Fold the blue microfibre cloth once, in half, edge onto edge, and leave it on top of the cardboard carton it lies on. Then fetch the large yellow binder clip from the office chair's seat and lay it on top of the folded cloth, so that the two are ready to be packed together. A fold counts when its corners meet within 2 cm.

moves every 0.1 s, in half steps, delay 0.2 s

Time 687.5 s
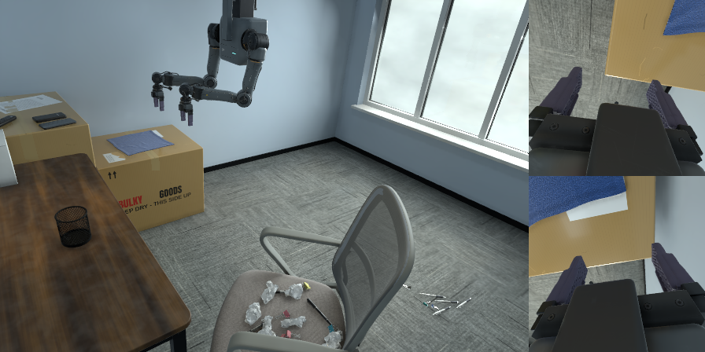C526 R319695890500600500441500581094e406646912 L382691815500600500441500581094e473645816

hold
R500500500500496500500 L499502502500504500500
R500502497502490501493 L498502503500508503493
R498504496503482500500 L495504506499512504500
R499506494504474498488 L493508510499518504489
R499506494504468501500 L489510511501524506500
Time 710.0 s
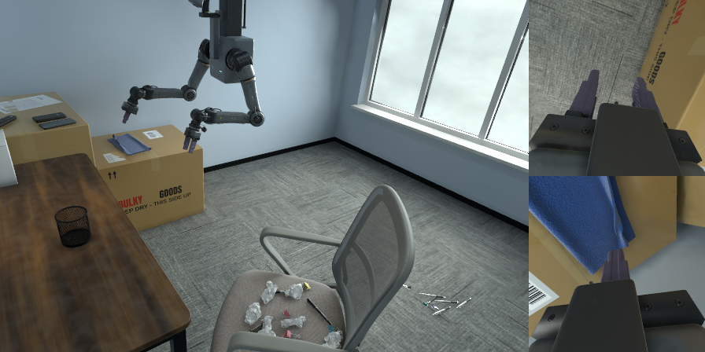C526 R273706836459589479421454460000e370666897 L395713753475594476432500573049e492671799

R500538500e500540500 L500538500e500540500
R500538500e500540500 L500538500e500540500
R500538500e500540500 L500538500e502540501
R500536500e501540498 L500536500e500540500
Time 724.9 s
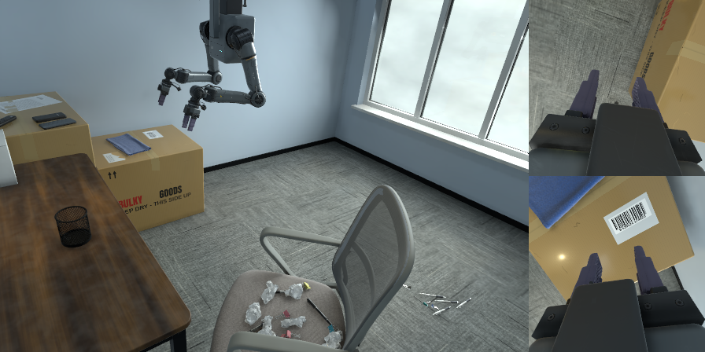C526 R328677865467594489470500595048e413639927 L395677753475594476432500573049e492638798

hold
hold
L500500500
B500502501
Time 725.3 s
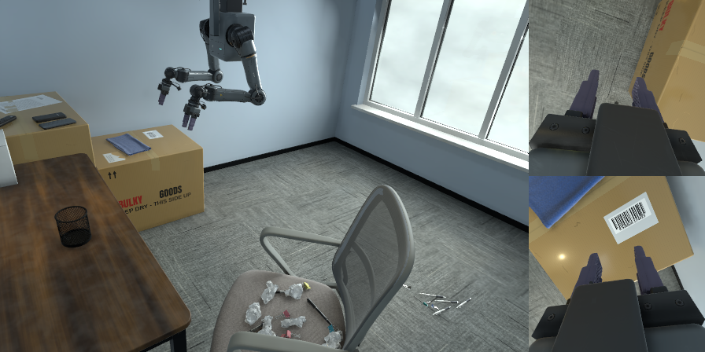C526 R328677865467594489470500595048e414637926 L395677753475594476432500573049e492636799

B499507505
B499515510
B499523515
B499531519
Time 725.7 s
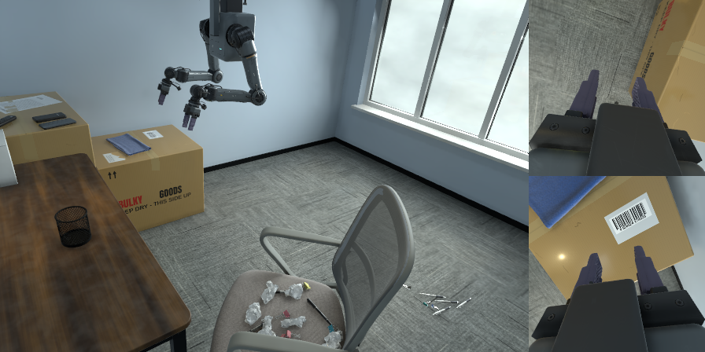C526 R328677864467594489469500595048e414637925 L396677752475594476431500573049e493636798

B498538524
B497544528
B497550532
B497556535
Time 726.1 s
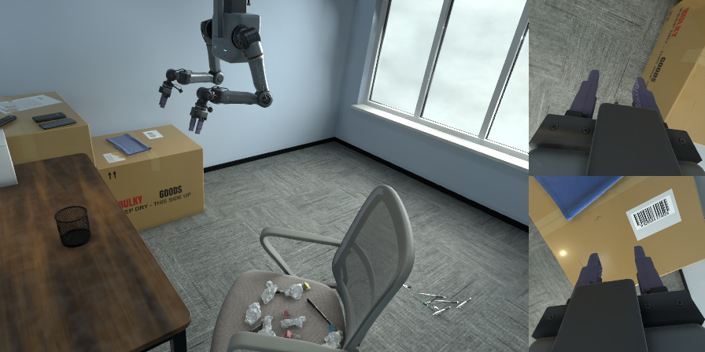C526 R336677846468594487463500593048e418637912 L410677738476594475427500568049e504636789

B496560537
B495563540
B495565542
B495567543
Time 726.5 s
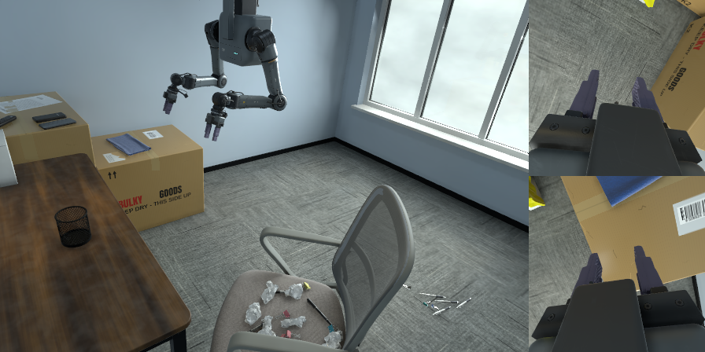C526 R352677814469594484454500589048e426637888 L437677714479594472420500560049e525636776

B495568543
B495569544
B495568543
B495565542
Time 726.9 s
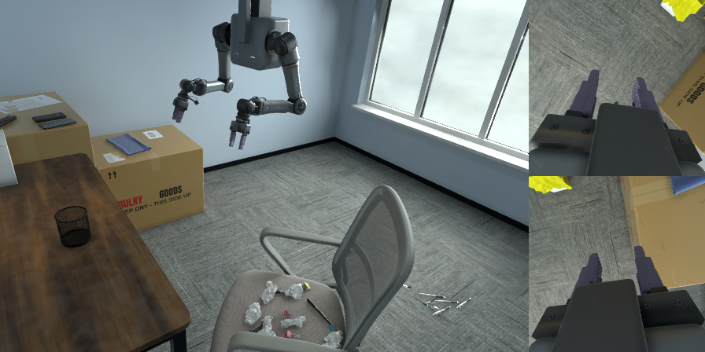C526 R377677777472594480442500582048e440637861 L474677690483594470413500549049e553636763

B496563540
B496559538
B496555535
B497550532
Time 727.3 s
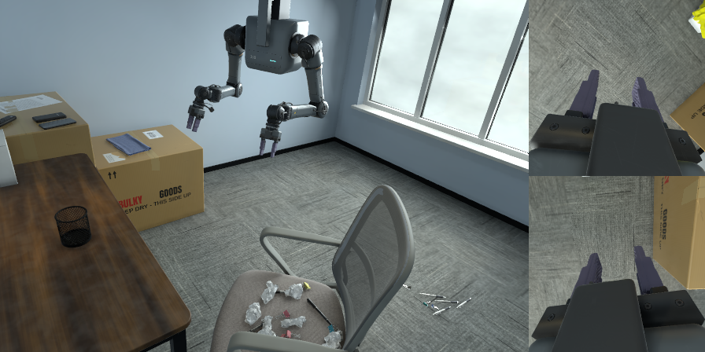C526 R406677745475594476432500573048e457637836 L514677671487594468407500537049e582636754

B498544528
B498537524
B498531519
B499523515
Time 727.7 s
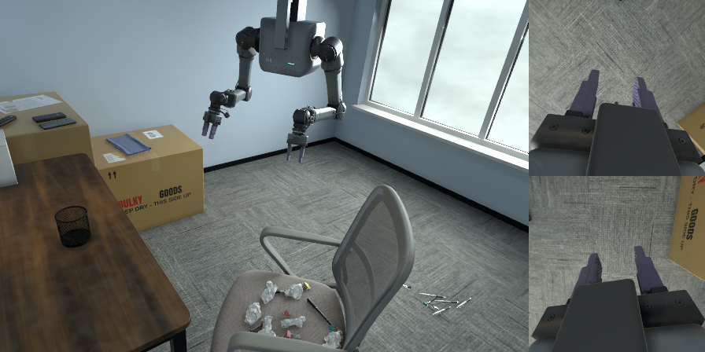C526 R431677722477594474425500566048e472637819 L546677660491594467404500528049e605636750

B499515510
B500508505
B501503501
B504503501
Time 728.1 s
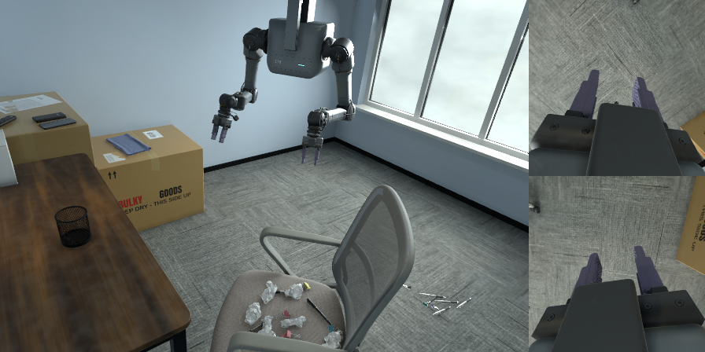C526 R444677713479594473422500562048e480637811 L562677656492594466403500523049e617636749

B508508502
B512513503
B516517504
B520521505
